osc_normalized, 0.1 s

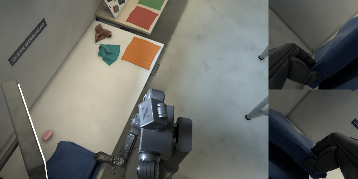R 414 97 884, 56 -9 -82, 81 -13 57, 3, tips 18 33 104, 19 49 106, 4 47 105, -11 42 102, -23 42 92. L 469 288 883, 55 -14 -83, -80 20 -56, 4, tips 12 -30 104, 17 -47 105, 3 -46 105, -11 -43 103, -24 -42 92. Base. Camera 151 482 2641, 3 -49 -87, -99 -12 3

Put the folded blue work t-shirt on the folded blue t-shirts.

[0.000, 0.000, 0.000, 0.000, 0.000, 0.000, 1.00, 0.000, 0.000, 0.000, 0.000, 0.000, 0.000, 0.000, 0.000, 0.000, 0.000, 0.000, 0.000, 0.000, 0.000, 0.000, 0.000, 0.000, 0.000, 0.000, 0.000, 0.000, 1.00, 0.000, 0.000, 0.000, 0.000, 0.000, 0.000, 0.000, 0.000, 0.000, 0.000, 0.000, 0.000, 0.000, 0.000, 0.000, 0.000, 0.000, 0.000]
